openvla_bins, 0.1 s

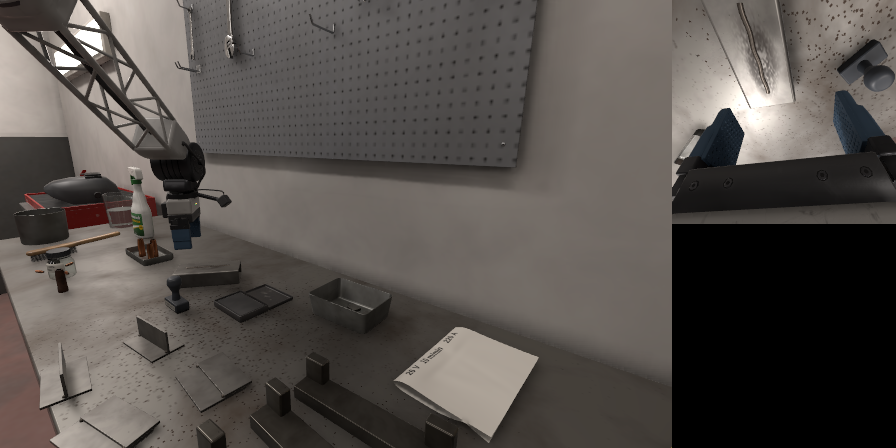R -370 35 831, 1 97 25, 19 24 -95, 94. Camera 1266, 0 -97 -24

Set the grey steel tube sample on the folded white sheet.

120 134 134 128 128 129 254
